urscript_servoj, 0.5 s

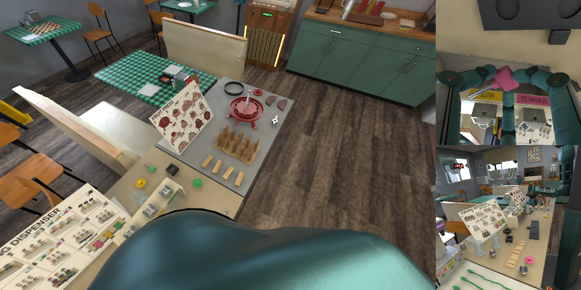R joints -53 -16 118 -37 -110 -53, 274 130 125, 25 17 -95, -22 97 11, 32, tips 0 -28 152, 14 8 148, -25 14 152. Torso joints 839. Base. Head -25 55. Camera 95 -31 923, 52 -24 -82, -42 -91 0
servoj([-0.9287, -0.2873, 2.0562, -0.6480, -1.9281, -0.9323])
rq_move(199)
set_thumb([0.000, -0.028, 0.152])
set_index([0.014, 0.008, 0.148])
set_middle([-0.025, 0.014, 0.152])
set_torso([0.839])
set_base([0.000, 0.000, 0.0000])
set_head([-0.4376, 0.9589])

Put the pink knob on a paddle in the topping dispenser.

servoj([-1.0902, -0.2760, 2.0854, -0.7127, -1.9265, -1.1952])
rq_move(224)
set_thumb([0.000, -0.017, 0.148])
set_index([0.013, 0.005, 0.146])
set_middle([-0.015, 0.002, 0.146])
set_base([0.000, 0.000, 0.0001])
